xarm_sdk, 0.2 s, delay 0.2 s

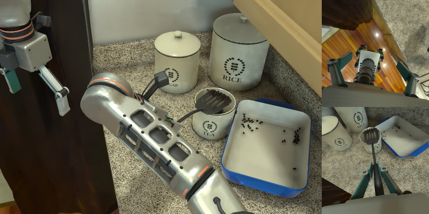R 574 -299 158, 66 -17 -73, -24 -97 1, 18. L 418 -31 233, 0 0 -100, 0 -100 0, 144. Camera 39 -581 766, 64 37 -67, 50 -86 0
right.set_servo_cartesian([574.2, -298.8, 157.8, 179.2, -42.7, -13.3])
right.set_gripper_position(104)
left.set_servo_cartesian([417.7, -30.5, 233.2, 180.0, 0.0, 0.1])
left.set_gripper_position(850)

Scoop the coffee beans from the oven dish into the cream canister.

right.set_servo_cartesian([600.8, -300.1, 213.2, 179.6, -23.3, -13.3])
right.set_gripper_position(1)
left.set_servo_cartesian([417.7, -30.7, 233.3, 179.9, 0.0, 0.1])
